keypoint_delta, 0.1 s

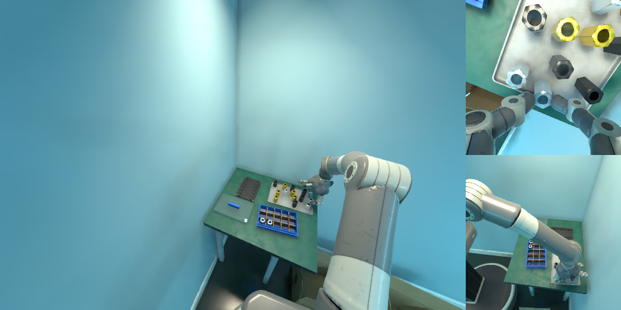R 474 778 575, 0 100 6, -3 -6 100, 19, tips 0 -23 175, 30 122 160, 0 19 177, -30 121 160. Base. Camera 1637, 0 62 79, 100 0 0

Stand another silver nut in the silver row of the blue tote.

R500484501500499515500501485t500512495i500492506m500481492r500492506 B500500500
